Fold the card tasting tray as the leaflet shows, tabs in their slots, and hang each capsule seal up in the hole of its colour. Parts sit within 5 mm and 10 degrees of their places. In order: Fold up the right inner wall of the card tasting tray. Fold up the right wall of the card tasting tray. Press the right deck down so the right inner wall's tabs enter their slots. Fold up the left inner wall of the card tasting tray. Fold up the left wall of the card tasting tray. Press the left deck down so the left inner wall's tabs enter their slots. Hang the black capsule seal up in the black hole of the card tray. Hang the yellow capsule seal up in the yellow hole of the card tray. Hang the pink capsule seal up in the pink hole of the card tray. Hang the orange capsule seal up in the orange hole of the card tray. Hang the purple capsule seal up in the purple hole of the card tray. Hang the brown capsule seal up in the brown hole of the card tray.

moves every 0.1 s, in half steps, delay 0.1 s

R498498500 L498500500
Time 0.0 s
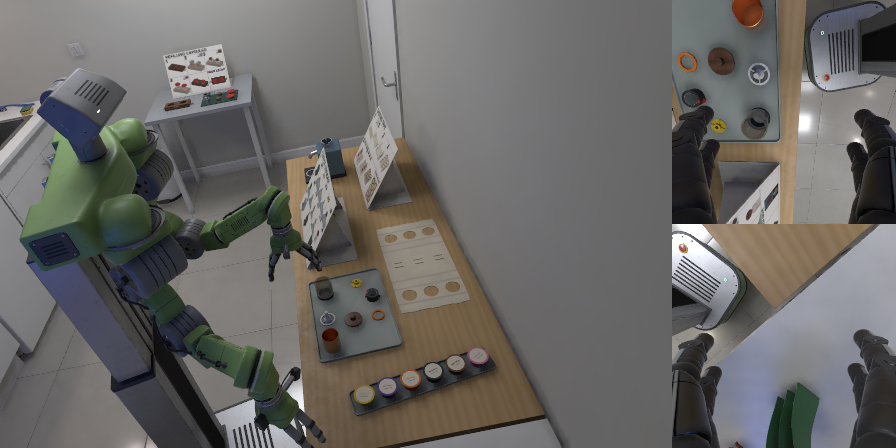C538 R436755388507600502585495447126t518426647i518574647m482574647r482426647e376715435 L431749515503600498401502489126t518574647i518426647m482426647r482574647e358715524

R498494500 L498494500
R498484502e500484500 L498482502e500484500
R498474502e498472502 L498472502e500472500
R498472500e500472500 L498474500e500474500
R498484500 L498486500
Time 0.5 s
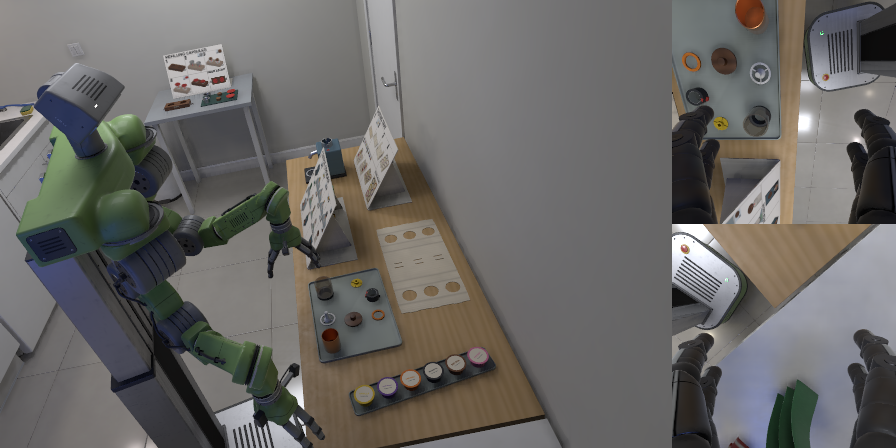C538 R436750388507600502585495447126t518426647i518574647m482574647r482426647e376710435 L431744515502600498401502489126t518574647i518426647m482426647r482574647e358710524

L498496500
hold
hold
hold
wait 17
R523500488496484498500t500502500i500498500m500498500r500502500 L504494506504510498500t500498500i500502500m500502500r500498500
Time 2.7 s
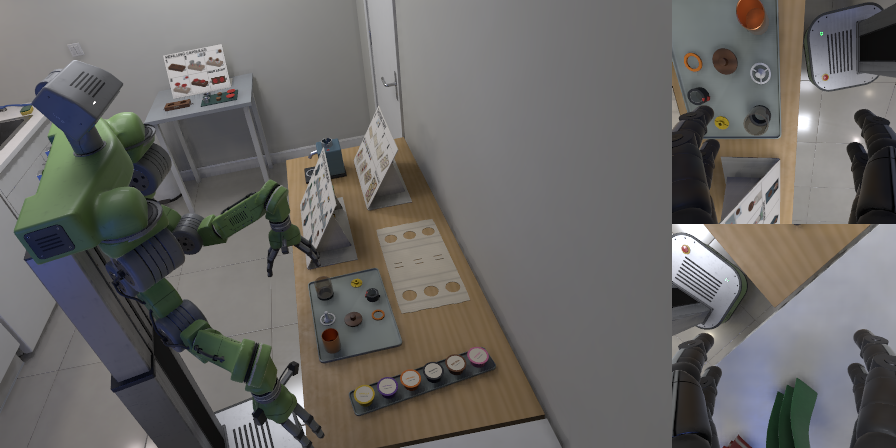C538 R436750388507600502585495447126t518426647i518574647m482574647r482426647e376710435 L431744515502600498401502489126t518574647i518426647m482426647r482574647e358710524

R548500473492470495500t500508500i500492500m500492500r500508500 L511490513506520494500t500492500i500508500m500508500r500492500
R558500470490464493500t500512500i500488500m500488500r500512500 L515488513508524495500t500488500i500512500m500512500r500488500
R560500472488462493500t500511500i500489500m500489500r500511500 L515488513508524495500t500489500i500511500m500511500r500489500
R562500478488462493500t500508499i500490499m500490499r500511499 L513490515508524495500t500492500i500511500m500511500r500489500
R563498484490464493500t500505500i500489500m500489500r500511500 L511490517508522495500t500495500i500511500m500511500r500489500e498492500
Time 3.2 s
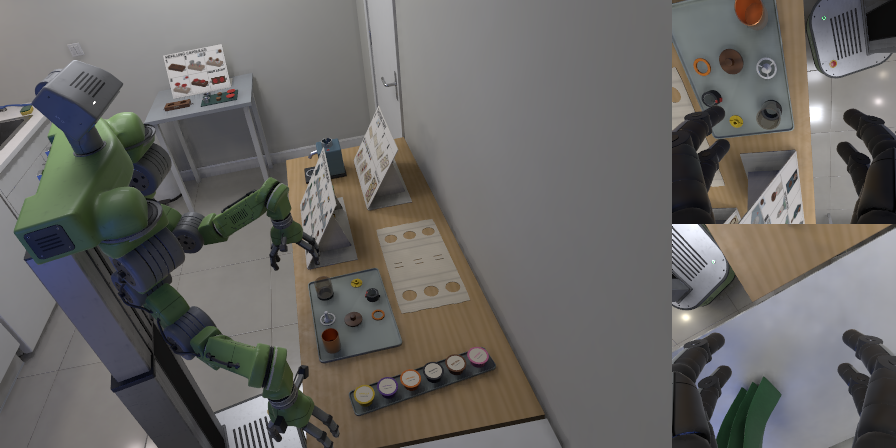C538 R448750382510599498595489471108t518438647i518562647m482562647r482438647e383711429 L434742517506600503400506506108t518562647i518438647m482438647r482562647e360708524

R563498492490464493500t500505500i500489500m500489500r500511500 L511490517509522493500t500495500i500511500m500511500r500489500e496490500
R562498498488462493500t500506500i500488499m500488499r500512499 L511490517509524493500t500494500i500511500m500511500r500489500e496494500
R562500508489462491500t500507500i500489495m500489495r500511495e515502493 L511490517508524495500t500493500i500511496m500511496r500489496e502500500
R563500518491462491500t500508500i500488490m500488490r500512489e523500494 L511490517508522495500t500492500i500511491m500511491r500489491
R560502528490462493500t500509499i500487485m500487485r500513485e522506498 L513490519508522495500t500492499i500512485m500512485r500488485e500502500
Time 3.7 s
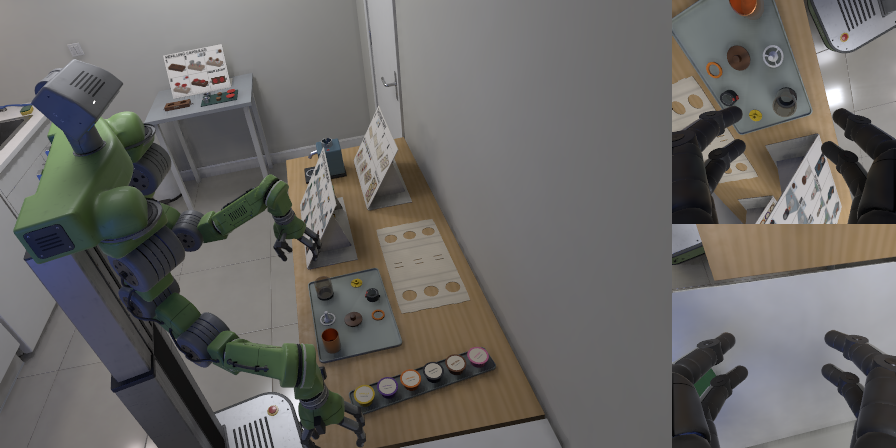C538 R466750380517598493598483506080t518448647i518544645m482544645r482456645e392711424 L438739522512599508404510528081t518552647i518455646m482455646r482545646e360707524

R554502536490462493500t500509495i500489489m500489489r500511489e512504501 L513492517508524495500t500491496i500511488m500511488r500489488e498500502
R547500543491464491500t500509491i500490494m500490494r500510494 L511492517508524495500t500491492i500511493m500511493r500489493
R543500551490464493500t500509488i500490498m500490498r500510498 L511492519509524493500t500491489i500511498m500511498r500489498
R536502555488464493500t500511489i500494500m500494500r500505500 L511492519509522493500t500489488i500506499m500506499r500494499
R532502556490462493500t500510493i500495500m500495500r500504500 L511492519508522495500t500490492i500505500m500505500r500495500
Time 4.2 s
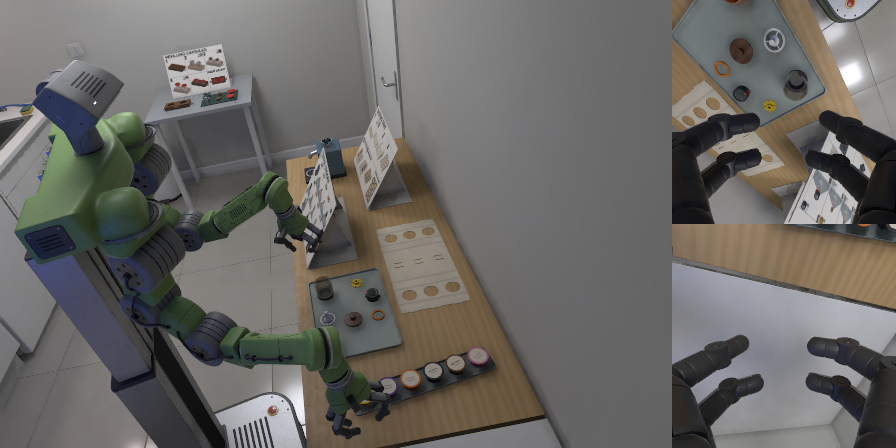C538 R481751390525597492589481541046t518463638i518526631m482526631r482475630e397712424 L443737527520597512414512549047t518537639i518474631m482474631r482526631e359707524

R530502560490462493500t500508497 L511492519508524495500t500492496i500503500m500503500r500497500
R528502562490464493500t500508499r500502500 L511492519509524493500t500494499
R524502562490464493500t500504499i500498499m500498499r500502499 L511494519509522493500t500495500
R520500564492464493500t500506497i500492496m500492496r500508496 L511494519508522495500t500496499i500501499m500501499r500499499
R516500565492464493500t500499500i500499500m500499500r500501500 L511494519508524495500t500495499i500504498m500504498r500496498
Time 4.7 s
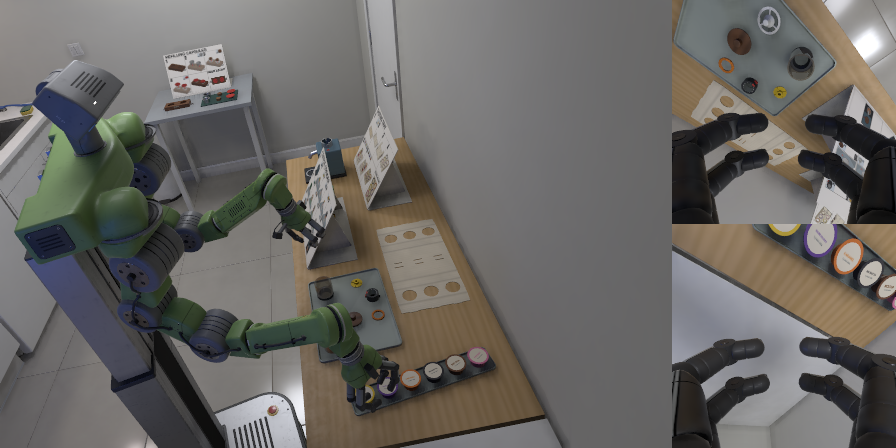C538 R490752406533594492568482571028t518477630i518521631m482521631r482479630e397713428 L447735532528595515427511567029t518524631i518479631m482479631r482521631e359708525

R516502565490462493500t500503500i500496499m500496499r500505499 L511494519508524495500t500498500i500500499m500500499r500500499
R514504565490462493500t500500502i500504502m500504502r500496502 L509494521508522495500i500499501m500499501r500501501
R514502565490464493500 L511492519509522493500i500498501m500498501r500502501
R512500565492464493500 L511494519509524493500
R509500567492462493500 L511494519508524495500
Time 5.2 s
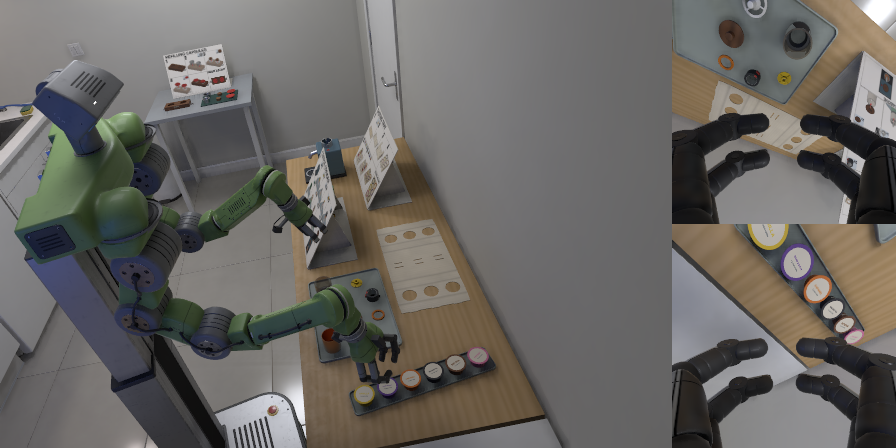C538 R495753426540592497536487592024t518479631i518520630m482520630r482480630e395715431 L451733537537592515446508584025t518521631i518479630m482479630r482521630e358710526

R507502567490462493500i500501500m500501500 L511494519508524495500
R508502565490464493500 L511494519509522493500
R508502565492464493500 L511494521509522493500
R505502567492462495500 L511496521508524495500
R505502567490462495500 L511496519508524495500
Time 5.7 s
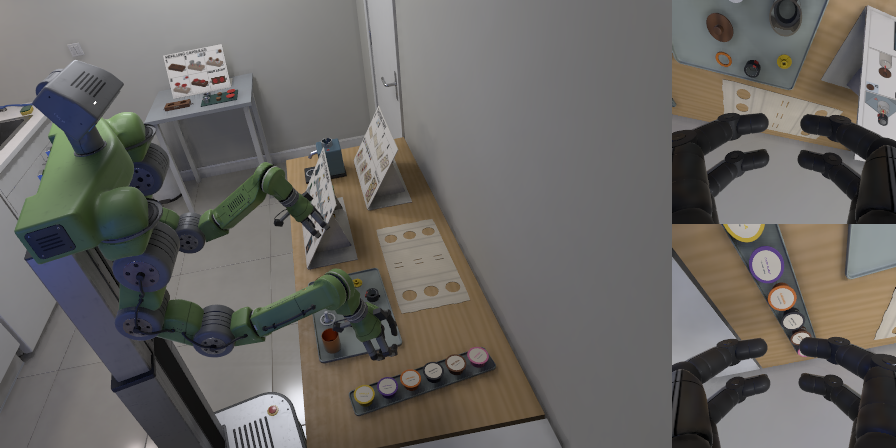C538 R498754442545589503505494600026t518479631i518521631m482521631r482479630e395716433 L454732542544589513464504593026t518521631i518479631m482479631r482521631e357710526

R506500563490466493500 L509496517508522495500
R501500538496478496500 L505496512
R497500514 L500496504502504498500
R498498500
hold
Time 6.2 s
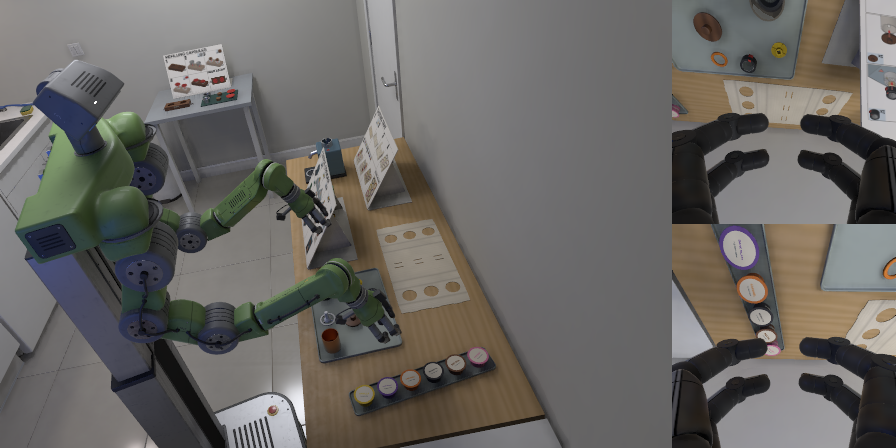C538 R499754455546588509481500598026t518479631i518521631m482521631r482479630e396716435 L457732546549587511479500598026t518521631i518479631m482479631r482521631e358711527

hold
hold
hold
R496498500 L496498500
L496498500
hold
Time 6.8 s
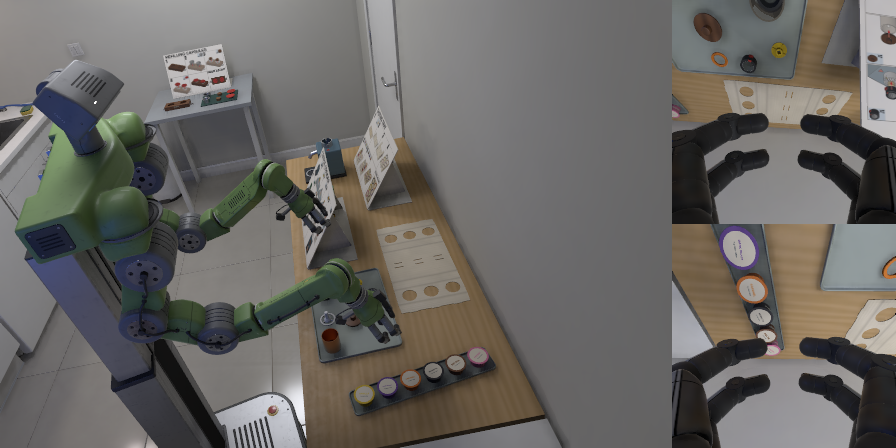C538 R499754454546588509481500598026t518479631i518521631m482521631r482479630e396716435 L456732545549587511479500598026t518521631i518479631m482479631r482521631e357711527

hold
hold
B504503498
B511509495
B519516492
R503500508498500500500 B526522489
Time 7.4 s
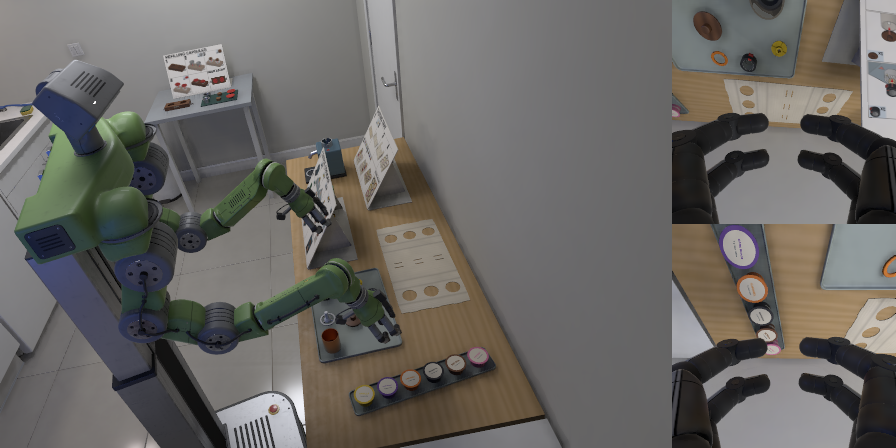C538 R500754455546588509482499598026t518479631i518521631m482521631r482479630e398716439 L458731546549586511480499598026t518521631i518479631m482479631r482521631e361711532

B533528486
B539532484
B544536482
B547539480
B550542478
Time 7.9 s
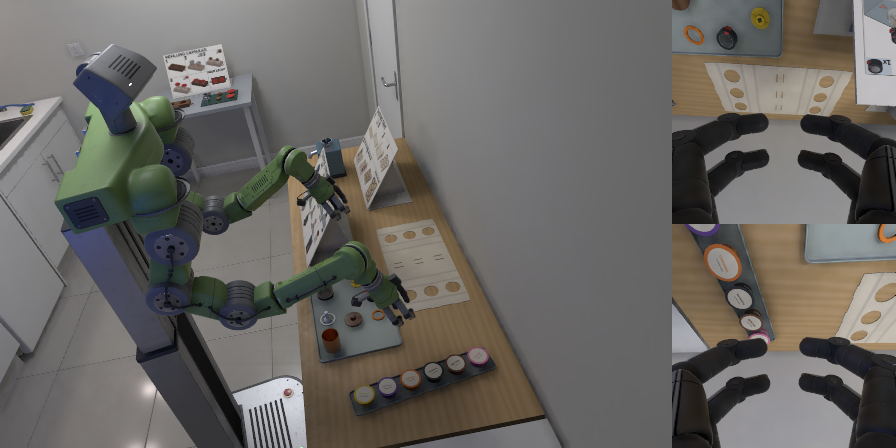C538 R512754468547588506487500599026t518479631i518521631m482521631r482479630e408716455 L475731561550586508484500599026t518521631i518479631m482479631r482521631e375711549

R498500500 B552543478
B553543477
B552542478
B551541479
B547539480
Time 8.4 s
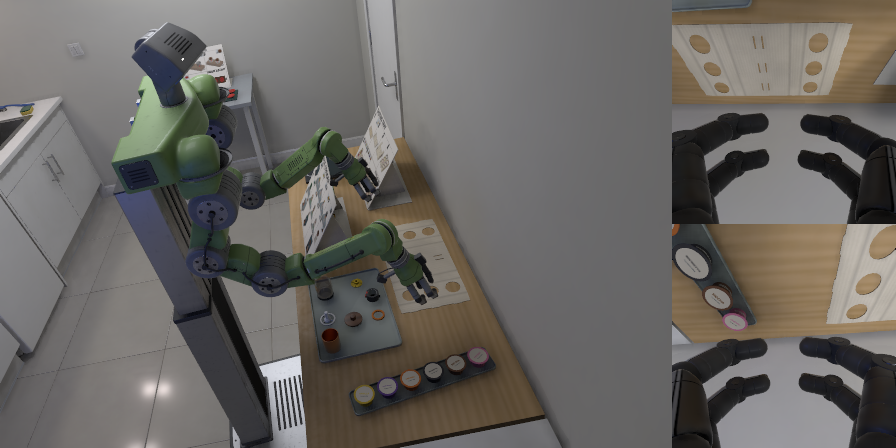C538 R530754484547588502496500600026t518479631i518521631m482521631r482479630e426716480 L501732581550587504493500600026t518521631i518479631m482479631r482521631e401711576

B543536481
B538531484
B531526487
B524521490
B517515492
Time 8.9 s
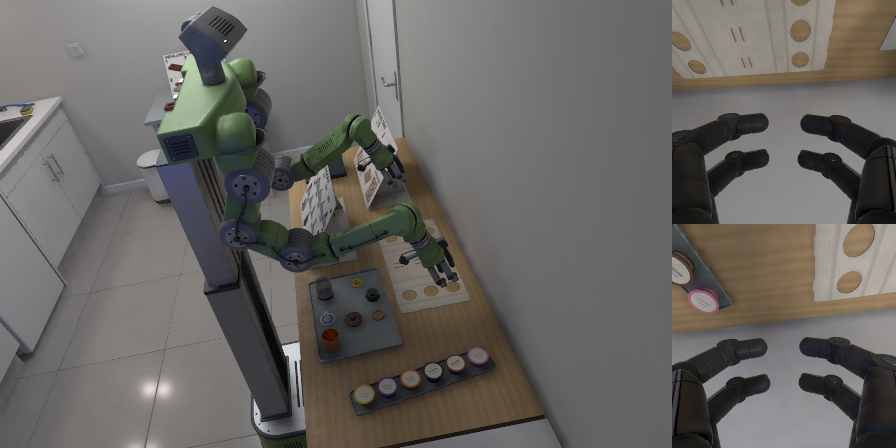C538 R546754497547588499502500600026t518479631i518521631m482521631r482479630e441716499 L524732595550587500499500600026t518521631i518479631m482479631r482521631e422711597

B510508496
hold
hold
hold
hold
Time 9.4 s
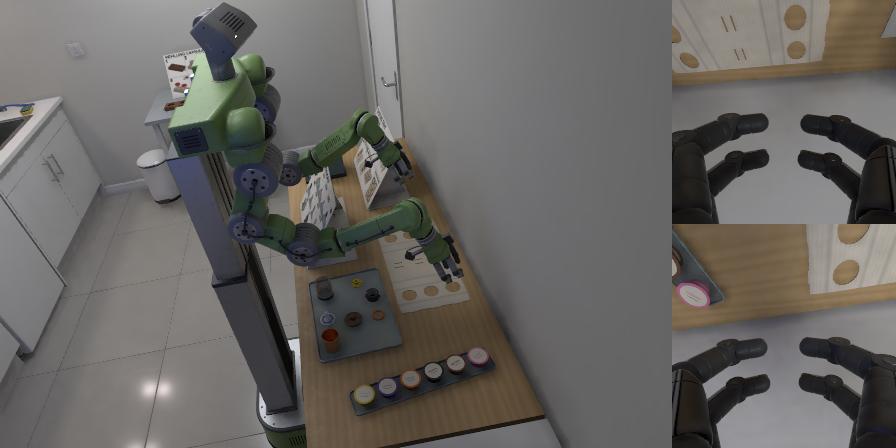C538 R550754499547588498504500600026t518479631i518521631m482521631r482479630e445716503 L528731597550587500501500600026t518521631i518479631m482479631r482521631e427711601

hold
hold
hold
hold
hold
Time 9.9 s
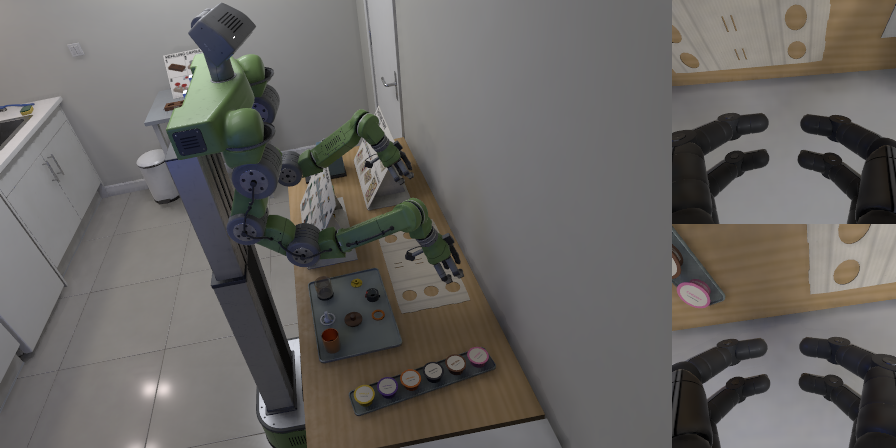C538 R550754499547588498504500600026t518479631i518521631m482521631r482479630e445716503 L529732597550587500501500600026t518521631i518479631m482479631r482521631e428711601

R493516519503496508500 L506536489500498510500
R490534540505494517500 L517576481499496518500
R493548544506492523500 L523594478499494522500
R494552539506492523500 L521594480497494523500
R495556533505492521500 L518594483497494523500
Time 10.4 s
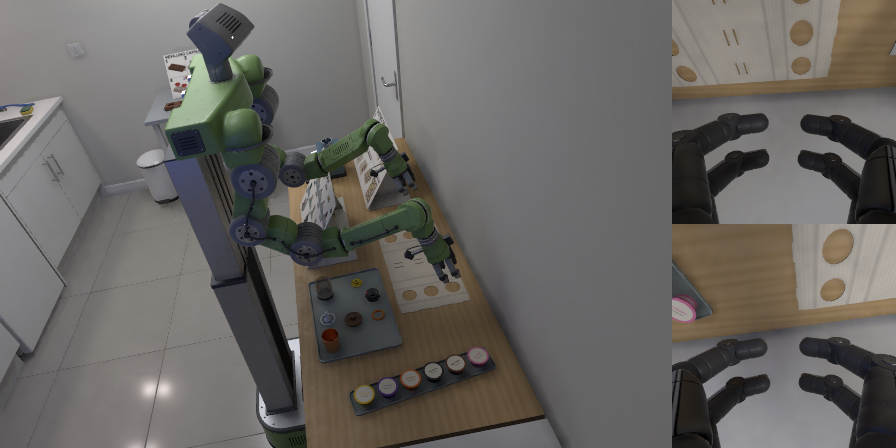C538 R548761505537593502500498600026t518479631i518521631m482521631r482479630e449716504 L531745594540592501498500600026t518521631i518479631m482479631r482521631e434712600

R494558527505490521500 L514592484499494522500
R493558519505490521500 L510592484499496522500
R494560513505492521500 L508594487497496523500
R498562510505492521500 L509594491497494521500
R499564508505492521500 L509594493497494521500
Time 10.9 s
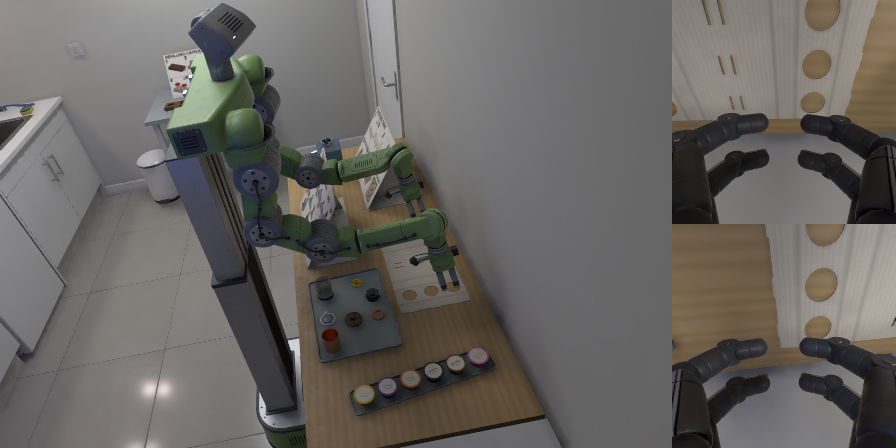C538 R547777512517598509493492599026t518479631i518521631m482521631r482479630e459715504 L535771590518598501493500600026t518521631i518479631m482479631r482521631e447714598

R501564504507492521500 L505596495499494522500
R500560502507494519500 L504588499499494520500
R498536500504496512500 L500554500498496510500
hold
hold
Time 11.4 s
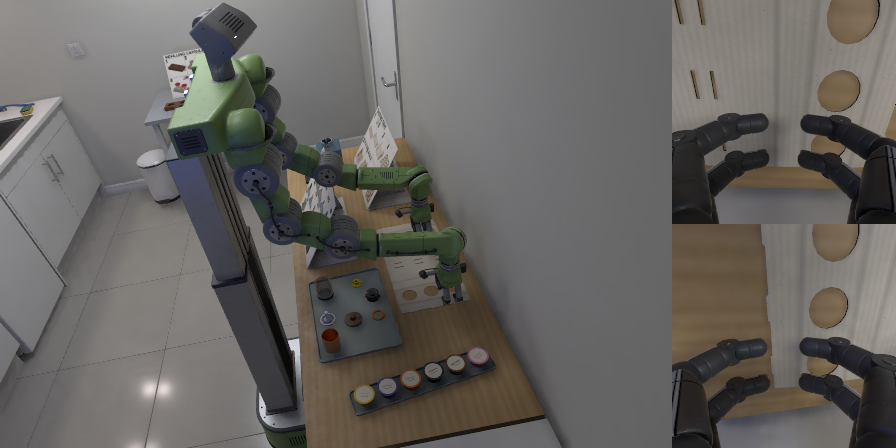C538 R547793513498599514489485598026t518479631i518521631m482521631r482479630e472713504 L537794588500600500488500599026t518521631i518479631m482479631r482521631e461714597

L494496501
L496500501500500500500
hold
R502500502
R502500502
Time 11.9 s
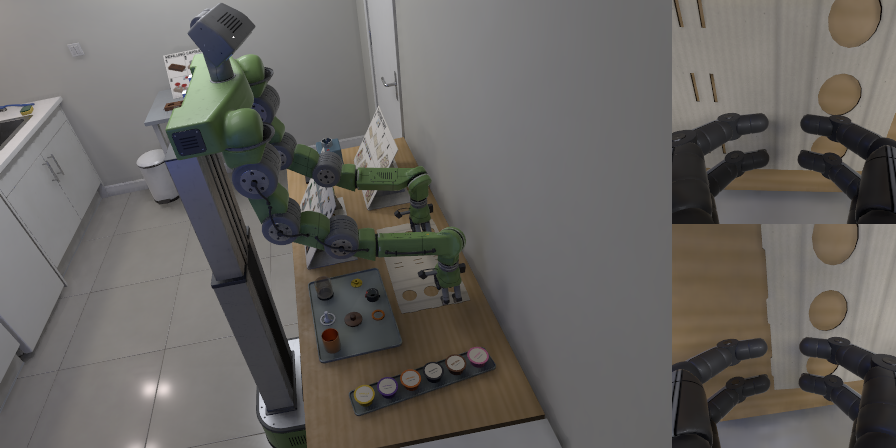C538 R546793513498599514488486598026t518479631i518521631m482521631r482479630e472713504 L536794588500600500488500599026t518521631i518479631m482479631r482521631e461714597

hold
L496496501
hold
hold
R495528497 L500534498500502500500
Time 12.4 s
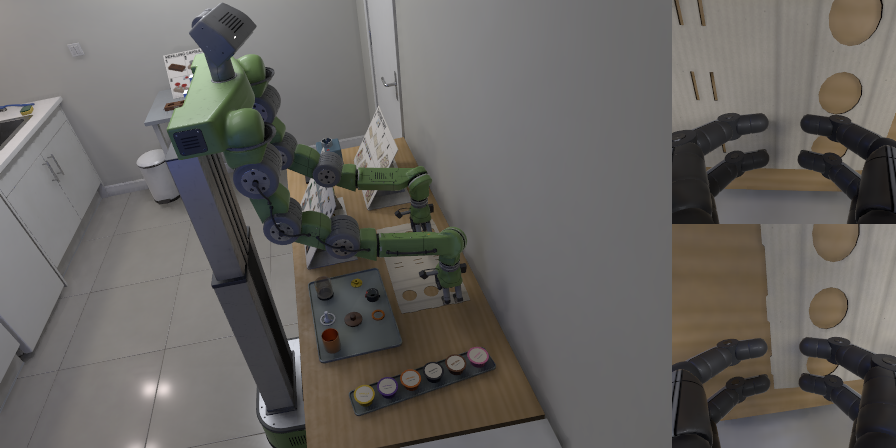C538 R547793513498599514488485598026t518479631i518521631m482521631r482479630e472713504 L537794588500600500488500599026t518521631i518479631m482479631r482521631e461714597

R495554495 L499564496
R497552494 L499568496
R500536498 L500554498
R496522501 L498530500
R496514503
